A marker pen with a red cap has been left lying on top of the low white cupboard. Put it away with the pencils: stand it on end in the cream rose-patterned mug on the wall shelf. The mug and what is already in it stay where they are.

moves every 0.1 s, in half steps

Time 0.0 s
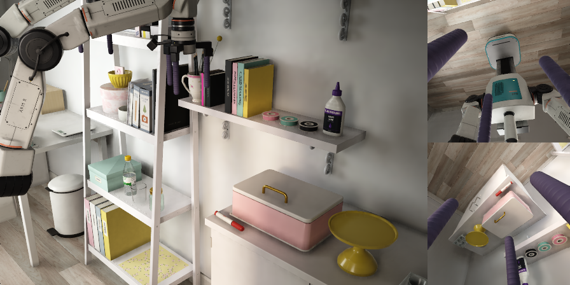C521 R476577550500600500430500572116e385543525 L398562627500600500570500428116e315550613

R496498499 L496500499
R498504499500496500500
R503516500500492500495
R509526502500488497500
R512532501500484497494 L494500501
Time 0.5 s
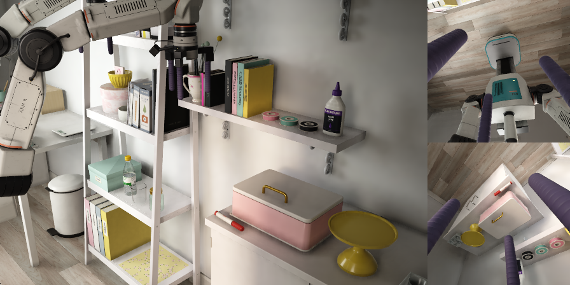C521 R478581550501600500425501566108e386543525 L398562627500600500570500428116e315550613

R513536500501480498500
R516538499501478498496
R516542499500478497500
R516548499500476497495
R517552498500472497500
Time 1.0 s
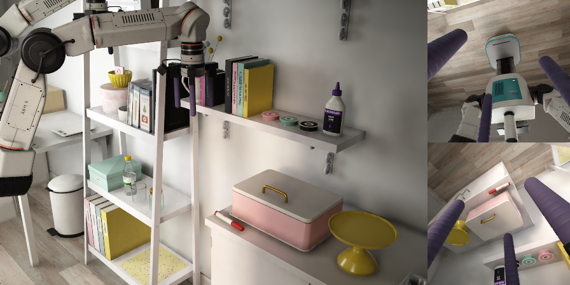C521 R483594550502600500412501548099e388544522 L398562628500600500570500428116e315550613

R520558497500472497495
R522562494500470497500
R525562494500468497495
R525562497500468497500
R521564499500468497494
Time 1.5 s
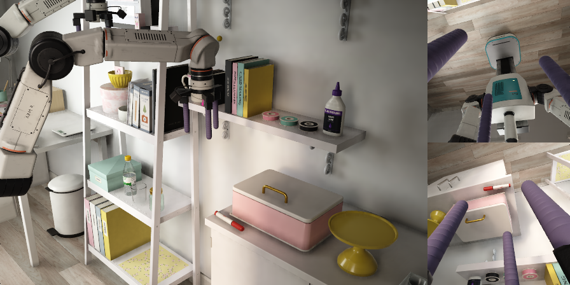C521 R491612548503600501402503520085e394546518 L398562627500600500570500428116e315550613

R522564501501468496500
R524566498501468496495
R525566497500468497500
R527568498500466497495
R528568499501466496500e540526493
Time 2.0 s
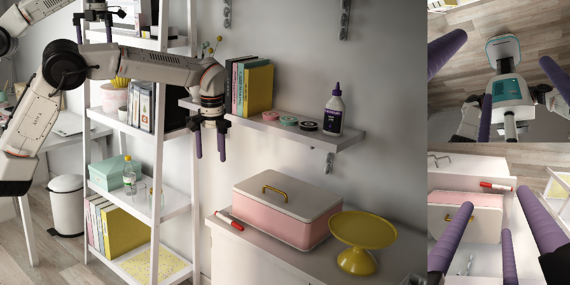C521 R499632548505600502401505488073e403551514 L398562627500600500570500428116e315550613

R527566501501468496495
R523562503500470497500
R519558502500470497496
R520554500501472496500
R520552500502474497496
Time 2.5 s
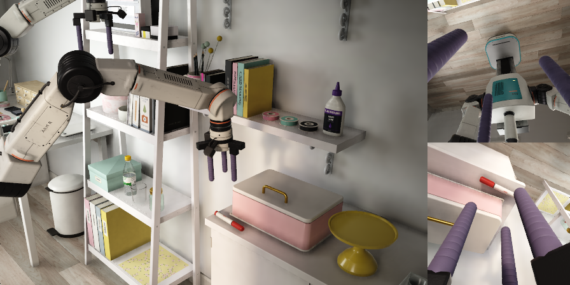C521 R506649549506600504409507460061e412558511 L398562628500600500570500428116e315550613

R520550497501474498500
R520546497500476497497
R515540496500480497500
R511534498500482497500
R508530499500484497500
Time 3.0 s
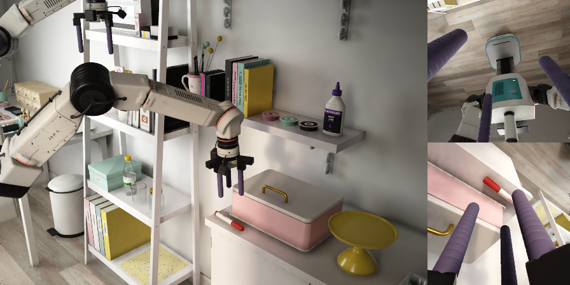C521 R511661548506600505419508442057e420566508 L398562628500600500570500428116e315550613

R508524499501486498500
R504516501501490498500
L496500499
hold
hold
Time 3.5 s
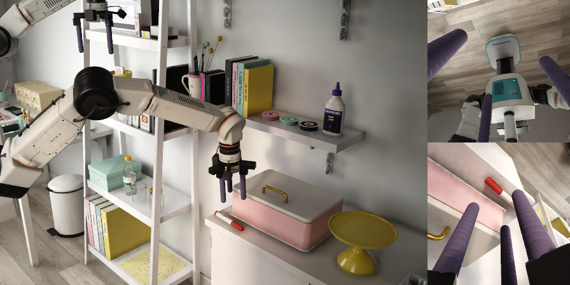C521 R512665548507600505423508437057e422568507 L398562627500600500570500428116e315550613

R497496500
hold
R497496500
R494494501
hold
hold
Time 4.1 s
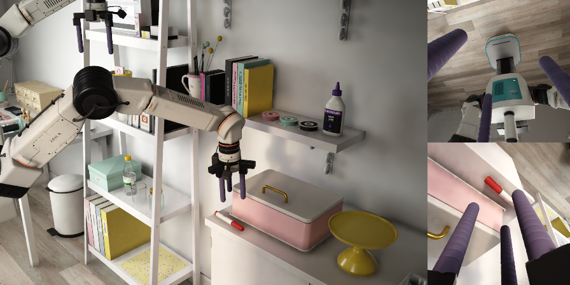C521 R512664548507600505423508437057e422568507 L398562627500600500570500428116e315550613

hold
R498498499500500500497
R498502499
R500508500
R500514500
R502516501
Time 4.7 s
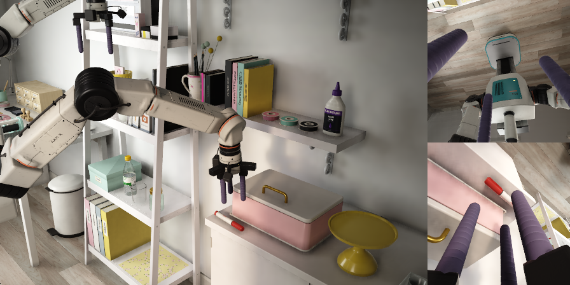C521 R513666548506600505423508437054e423569508 L398562627500600500570500428116e315550613

R503518502
R503520502
R503522502500500500497
R503524502500500500496
R502524504
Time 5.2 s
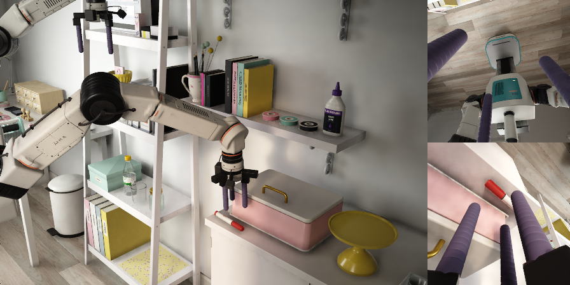C521 R514673549506600505422508437051e426572509 L398562627500600500570500428116e315550613

R500524503
R503524502
R506522502500502500500
R504522501
R503520500500500500497
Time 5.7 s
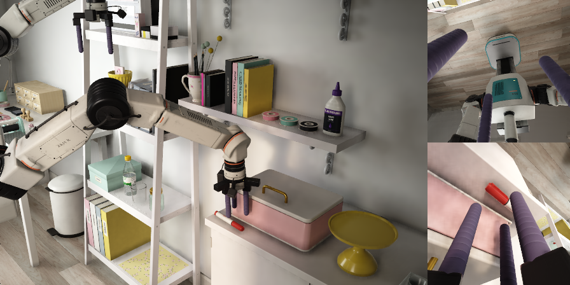C521 R516680549506600505422507438050e429576511 L398562628500600500570500428116e315550613

R502518501
R503516502498500499496
R502512501
R499508502500500500500
R497504500
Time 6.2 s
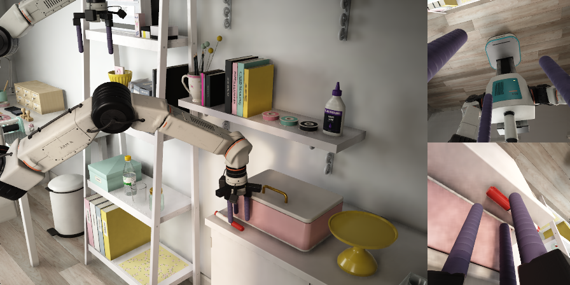C521 R517685550506600504422507438046e431579513 L398562628500600500570500428116e315550613

R497500500
hold
hold
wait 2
R496500499
R496504499
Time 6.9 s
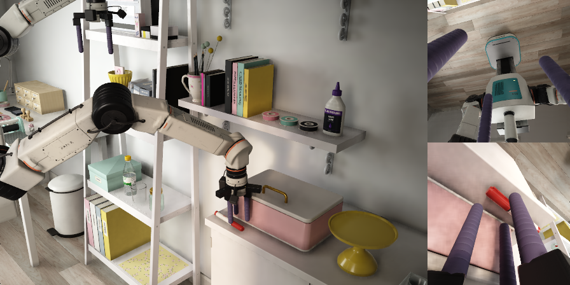C521 R517686550505600504422507438046e431579513 L398562628500600500570500428116e315550613

R498508499
R497508500
R496508499
R494506501
R494508501
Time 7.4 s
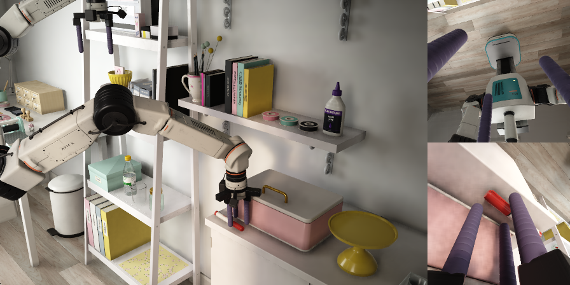C521 R517689550505600504422507438046e432581513 L398562627500600500570500428116e315550613

R497508500
R497508500
R496508499
R497506498
hold
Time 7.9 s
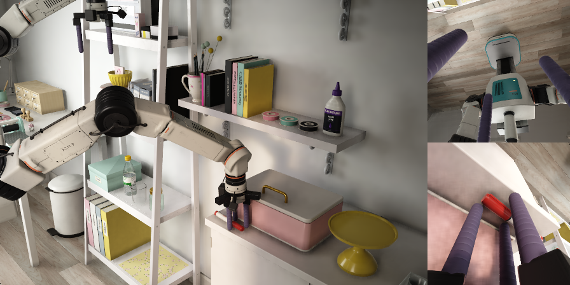C521 R517692550505600504422507438046e432582513 L398562628500600500570500428116e315550613

R498498499
R497500500
hold
R497500500
R497500500
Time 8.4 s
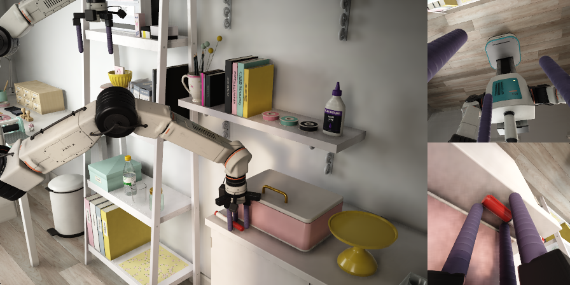C521 R517692550505600504422507438046e433582513 L398562627500600500570500428116e315550613

R496500499
R497502500
R497498500
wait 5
R497498500500500500492
hold
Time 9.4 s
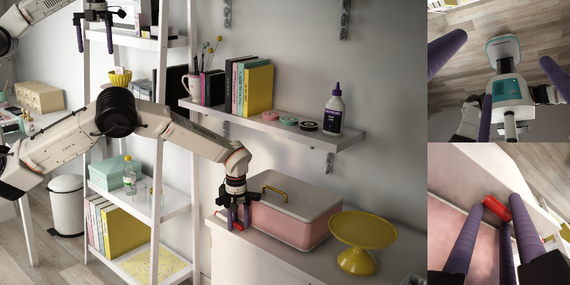C521 R517692550505600504422506438040e433582513 L398562627500600500570500428116e315550613

R498496499
hold
R497496500498500499493
hold
hold
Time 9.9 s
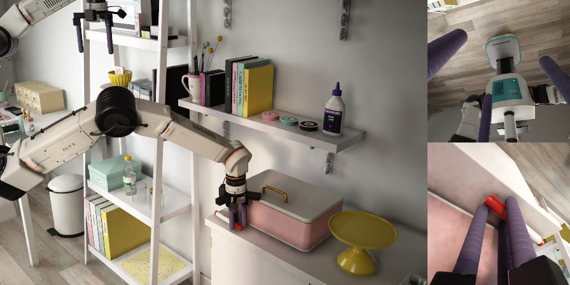C521 R517692550505600503422506438032e433582514 L398562627500600500570500428116e315550613

hold
R498496499501500498490
R498496499501500498490
hold
hold
hold
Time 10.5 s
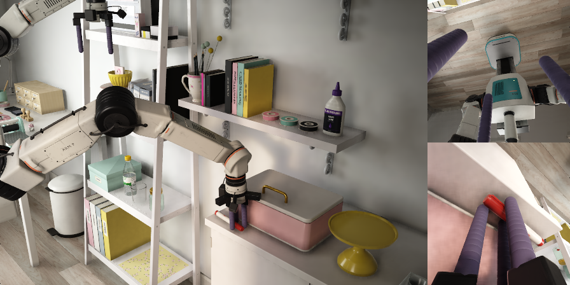C521 R517692550506600504422507438030e432582514 L398562627500600500570500428116e315550613

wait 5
R496490499 L493500502
R494482498 L491500506501502498500
R494476498 L488500509502504497500
R494472498 L487498510502504497500
R491468498 L489498512501506496500
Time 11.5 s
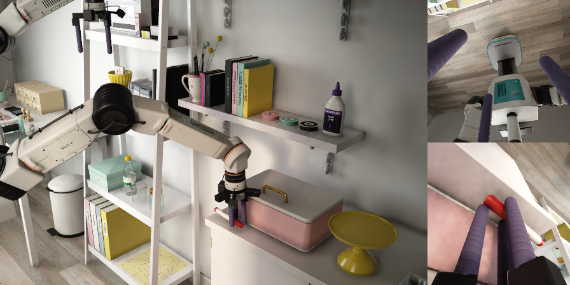C521 R517688549506600504422507438030e431580513 L397562629501600501568500427116e312549614

R491466498 L489498512502506494500
R491462496 L486496515504506495500
R491458496 L484494515504506495500
R490454497 L485494514502506494500
R487452498 L486496515502506494500
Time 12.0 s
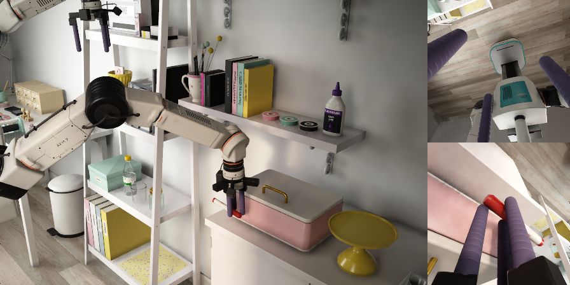C521 R515679548506600504422507438030e427574510 L395561633505600503564499423116e305546615

R485448496 L487496518504508495500
R485446496 L485496516504508495500
R485444496 L485496516504508495500
R486442499 L485496516504508495500
R489440504500498500500 L484496518502508494500
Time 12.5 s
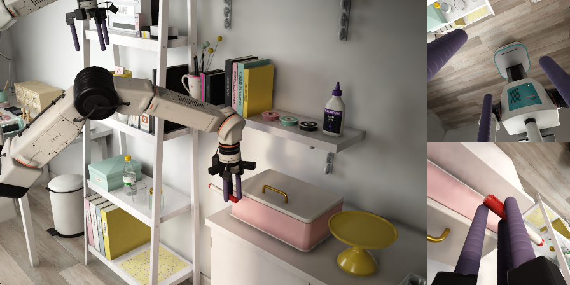C521 R512663548506600504422507438030e422568508 L391560638510599506557499418116e299543616

R491438508500496497500 L485496519503508492500
R490438513499494494500 L485496519505508494500
R487438518498492489500 L485494519504508495500
R484438521498490483500 L484492518502508494500
R485436526497486480500 L483494519503508492500
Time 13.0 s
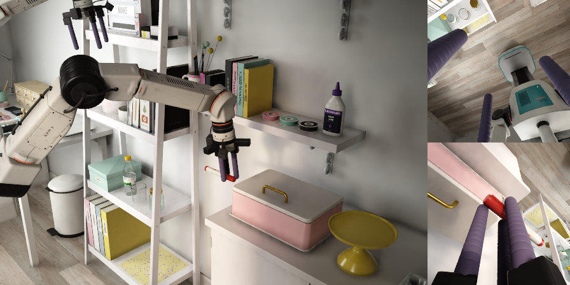C521 R510647552514599504427513433030e413560507 L389559643516598508551498414116e292542619

R485438534499484479500 L484494518505508494500
R486440535499484479500 L484496518504508495500
R489442534499484479500 L487496518504508495500e480500523
R491442536499486479500 L487494518503508492500e478502529
R489442537499486479500 L487494518502508494500e481504528
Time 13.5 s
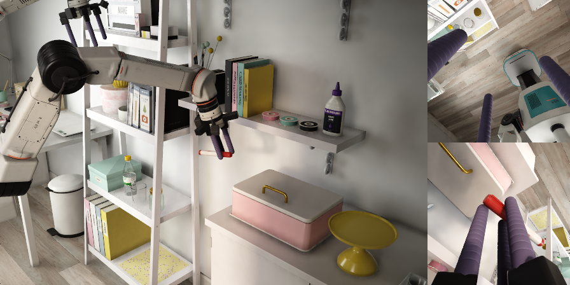C521 R507631561533594506442525423030e402551508 L385558648523597509544499410116e285541623

R487444538497486480500 L487494518504508495500e485506526
R487444538497486480500 L487494518504506495500e485506526
R488444539500486480500 L486496515502506494500e483506525
R489446542500486480500 L488496513502506494500e485506526
R488452539499486482500 L486494512504506495500e487506528
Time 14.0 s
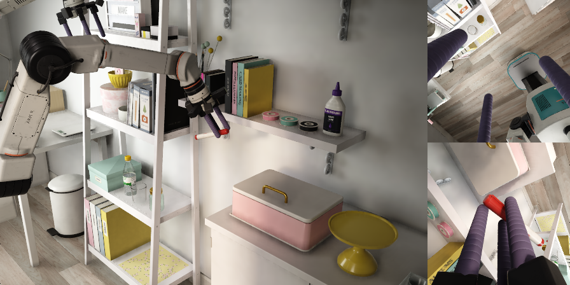C521 R505618571548587509457533416030e393546509 L383557652528596510538499408116e279542630

R489454537498486483500e471486521 L488496513502506497500e491508526
R489460534498488483500e457480547 L489496514502506497500e492508524
R490464533499490484500e451480558 L490496513502504497500e492508524
R491466531499490484500e461488548 L489496512502504497500e495508524
R495470526500492487500e471494538 L490496507e496508522
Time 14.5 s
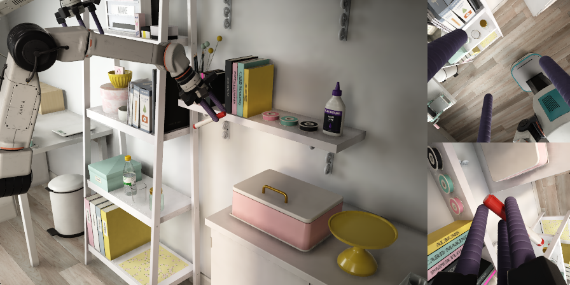C521 R502606582561578514474537411030e381541519 L380556656531594511533500406116e275544636

R495474519500492490500e476496535 L493498502500504497500e498508519
R497484510e487498523 L496498502e500506513
R496494505500498497500e498500509 L497498500e504502505
R498498499 Le506500502
hold
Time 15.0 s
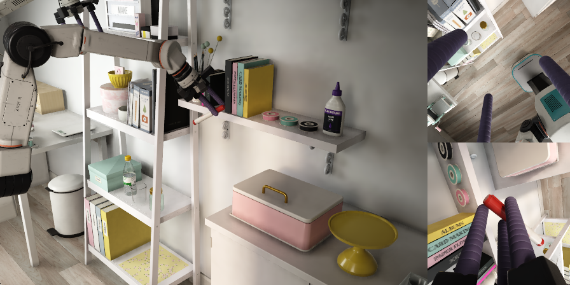C521 R502603585564575516479538410030e377541523 L380556657533594510531500405116e274545638

hold
hold
R496498499 L496498499
L494496498
hold
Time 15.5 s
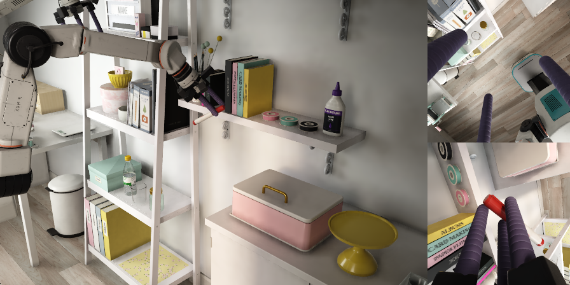C521 R502603585564575516479538410030e377541523 L380556657533594510531500405116e274545638

R497496498
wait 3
R497498500
hold
R498496503498498496500
R500496507
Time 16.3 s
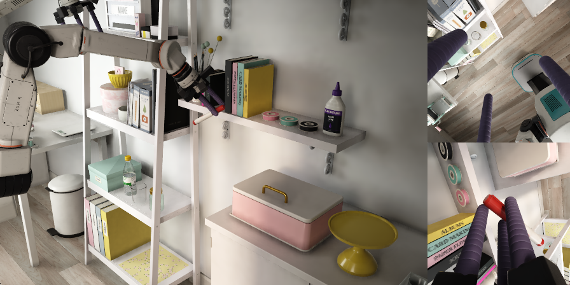C521 R502603585565575516480537409030e377541524 L380556657533594510531500405116e274545638

R500496510498498496500e506502505
R500494510498496493500e507502500
R500494510496494492500e506502499
R499492512496494492500e508502499
R499492514497496490500e510502497
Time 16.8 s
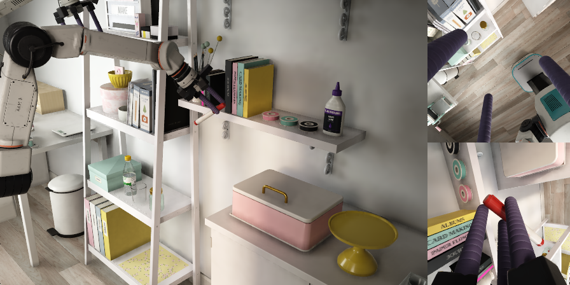C521 R503602588568571517486535408030e378541523 L380556657533594510531500405116e274545638

R499492517497494490500e511502498
R501490518496494489500e511504498
R500488520496494489500e512504497
R499486524494492488500e511504498
R498482529495490486500e512504501
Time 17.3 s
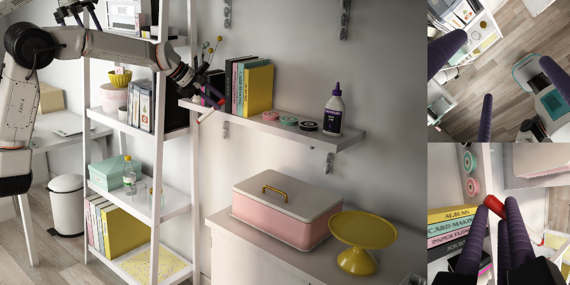C521 R503600594574565518495532405030e380541522 L380556657533594510531500405116e274545638

R497480530496490485500e510504503
R497480533495490484500e510502503
R496478535495488484500e512502504
R494474538495488484500e510504503
R493472540495488481500e510504503
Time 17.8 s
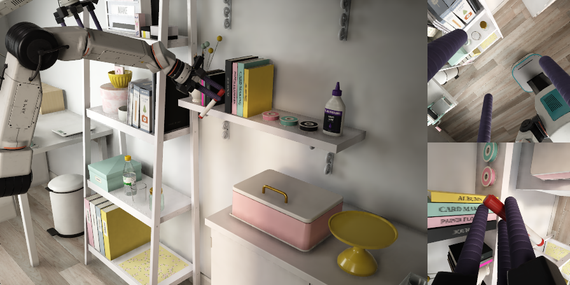C521 R503594604581555523509527404030e382542521 L380556657533594510531500405116e274545638

R491468541496488479500e509504504
R489468544497486480500e509504504
R485466546496486482500e510504503
R485464546497486480500e510504503
R482462547499484482500e512504501
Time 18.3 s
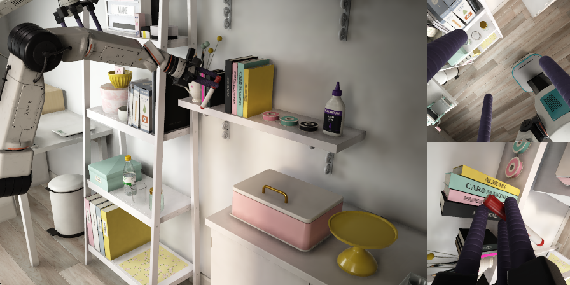C521 R501586616586541531525520405030e384542521 L380556657533594510531500405116e274545638

R479462547499484482500e513504500
R477460547500484480500e514504498
R475460546500484480500e514506498
R471460545499484482500e514506498
R468458546501484483500e515506496
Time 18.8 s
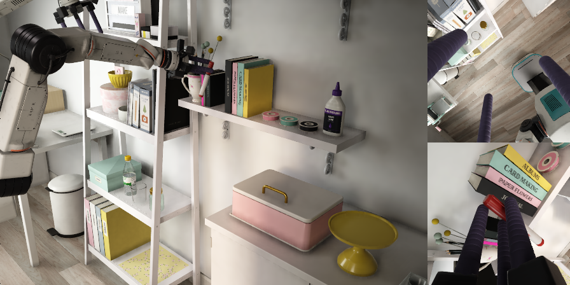C521 R495577628586527543540514410030e386543520 L380556657533594510531500405116e274545638

R468458546501484483500e518506496
R466458545501482483500e518506496
R464460541502482484500e515506496
R461460538504484485500e514506495
R462460537504484485500e514506498
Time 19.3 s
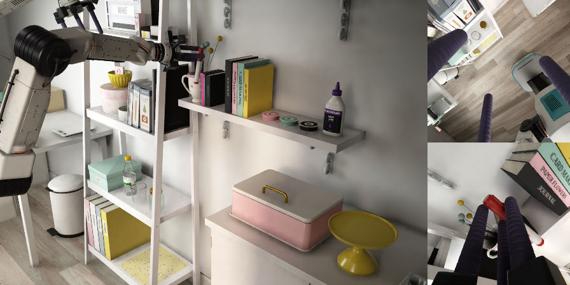C521 R485565642581513557557506418030e389544518 L380556657533594510531500405116e274545638

R463462532502486487500e513506500
R465466529504486488500e511506498
R469470524503488490500e510504500
R470474520502490491500
R474478518503490492500
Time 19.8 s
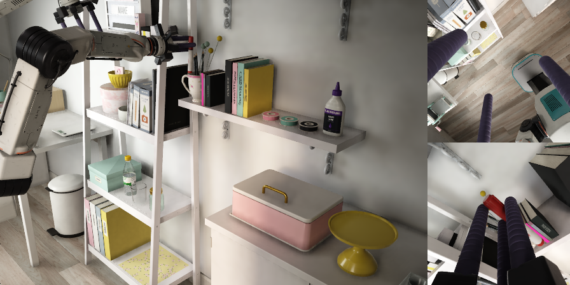C521 R477557650575504566566501425030e391545517 L380556657533594510531500405116e274545638

R478482513502492494500
R484486508501494496500
R488488506
R492492504501498498500
R494496501
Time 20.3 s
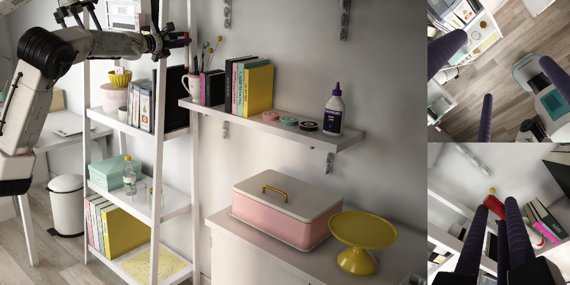C521 R473554653572500570570500428030e392545516 L380556657533594510531500405116e274545638

hold
hold
hold
hold
R499500504
R500500513
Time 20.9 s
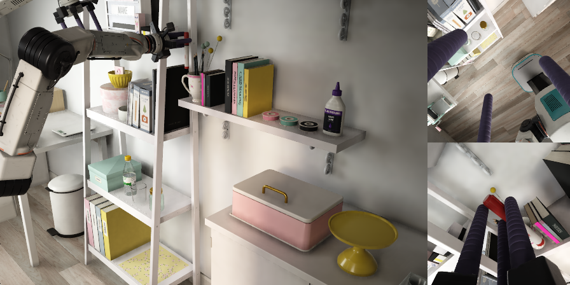C521 R473554654572500570570500428030e392545517 L379556657533594510531500405116e274545638

R501502518
R501504521498500499500
R501504526
R498504529
R497502533
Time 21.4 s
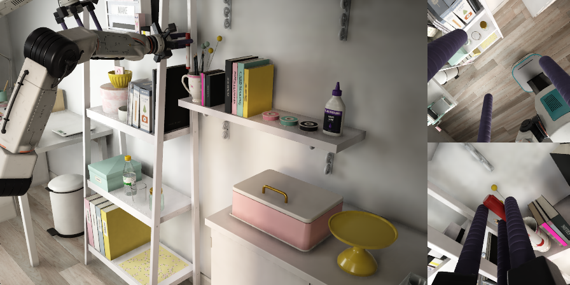C521 R474555661572500570570499428030e392546524 L380556657533594510531500405116e274545638

R499504537500500497500
R499504537
R501506536498500499500
R499504534
R497504533
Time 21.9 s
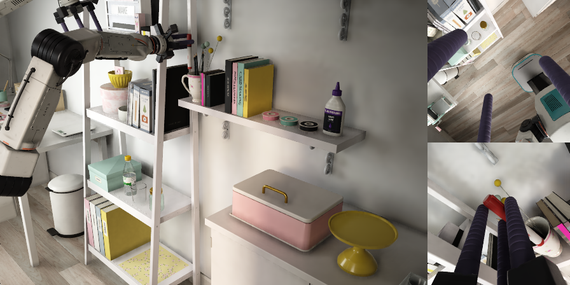C521 R474558672572500570570498428030e392548535 L380556657533594510531500405116e274545638

R500502533
R501502531500500497500
R501502528
R499502524
R498500519
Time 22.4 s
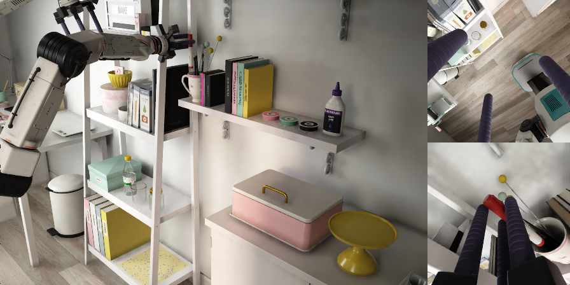C521 R475559680572500570570497428030e392551544 L380556657533594510531500405116e274545638

R498500513
hold
R498496499
hold
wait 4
R500498497
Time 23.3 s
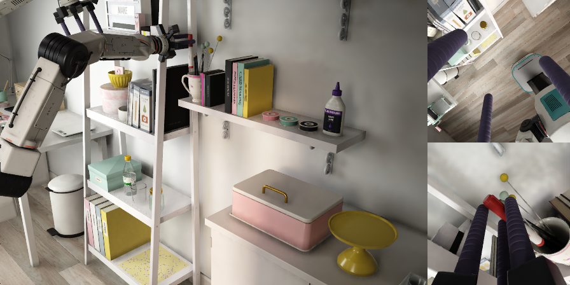C521 R475559682572500570570497428030e392551546 L379556657533594510531500405116e274545638

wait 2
R498498496
hold
R500498497
R500500500
R498504499
R498504496
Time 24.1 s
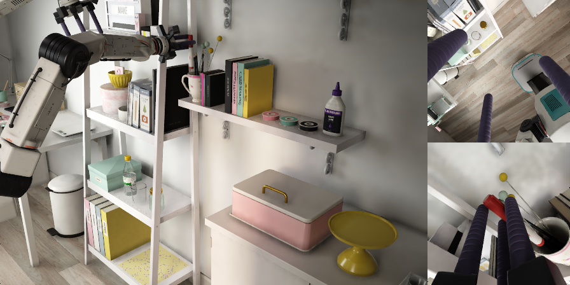C521 R475560682572500570570497428030e392552546 L379556657533594510531500405116e274545638

R501502496
R501504496
R500506497
R500506497
R501506498
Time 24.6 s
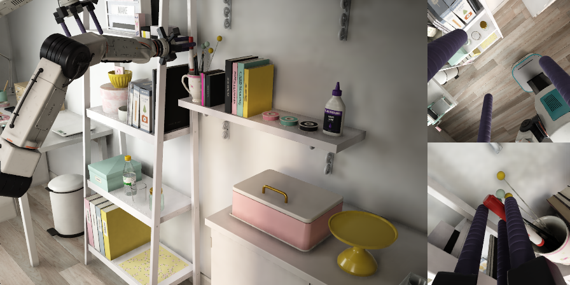C521 R476562682572500570570497428030e393552546 L379556657533594510531500405116e274545638

R501508498
R501508498
R501508498
R501508498
R501508498
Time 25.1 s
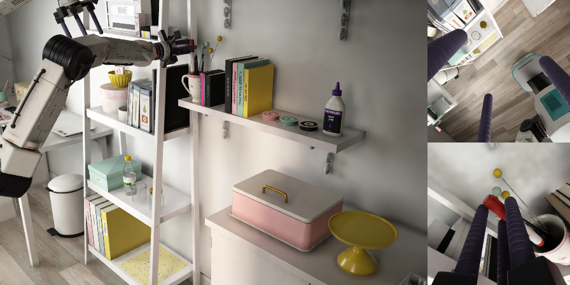C521 R477564682572500570570497428030e395553546 L379556657533594510531500405116e274545638

R498510499
R498510499
R501510498
R501510498
R501508498
